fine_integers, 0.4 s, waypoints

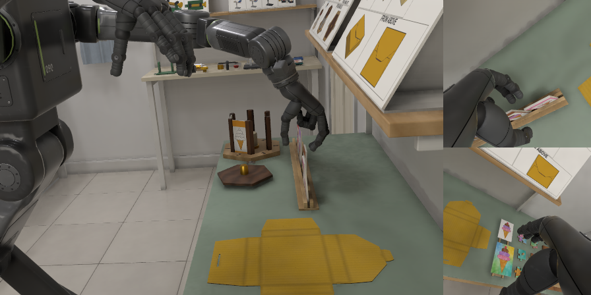R 360 -332 1162, 0 0 -100, 97 -26 0, 96, tips 15 -12 123, 21 106 124, 4 106 125, -13 107 122, -28 104 102. L 592 15 920, -24 -1 -97, -97 -6 24, 46, tips 15 -16 124, 24 -77 125, 7 -77 125, -10 -40 66, -21 -39 59. Camera 522 -1020 1259, -10 95 -31, 99 7 -9
36003,-33217,116174,24899,19118,45,9600,1495,-1203,12307,2111,10565,12424,395,10634,12532,-1254,10669,12162,-2815,10436,10223,59150,1509,91970,21587,-20255,-2574,4559,1453,-1649,12423,2362,-7709,12539,668,-7707,12508,-984,-4033,6577,-2147,-3943,5925

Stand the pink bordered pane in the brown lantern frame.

36015,-33214,116167,24903,19125,48,9600,1492,-1200,12307,2112,10562,12425,393,10631,12533,-1256,10666,12164,-2816,10434,10224,60395,-1056,91410,20685,-20950,-2756,4572,1461,-1637,12424,2360,-7715,12537,666,-7713,12504,-985,-4036,6556,-2123,-3940,5863
